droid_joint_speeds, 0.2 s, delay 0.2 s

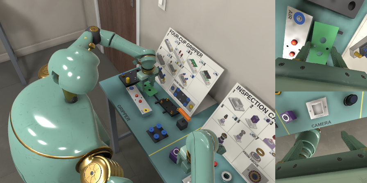R joints 131 78 -105 130 145 -120 93, 376 -333 996, -1 0 -100, 0 -100 0, 110. L joints 107 41 -109 93 -113 88 -59, 547 227 853, 1 0 -100, 100 9 1, 57. Torso joints 247. Base. Camera 30 -563 1828, 34 59 -73, 87 -50 0

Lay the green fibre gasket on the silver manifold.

[0.00, 0.00, 0.00, 0.00, 0.00, 0.00, 0.00, 0.00, 0.03, 0.03, 0.01, 0.58, -0.13, 0.03, 0.27, 0.57, 0.000, 0.000, 0.000, 0.00]
